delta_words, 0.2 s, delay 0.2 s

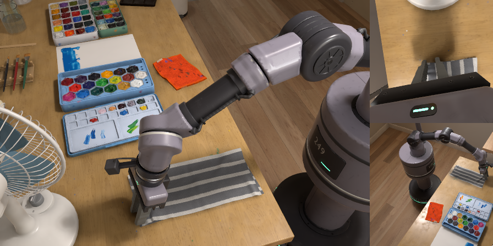R -112 712 360, -25 96 -11, -40 0 92, 24. Camera 1480, 0 74 68, 100 0 0

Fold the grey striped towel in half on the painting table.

R near 2 tipaway 0
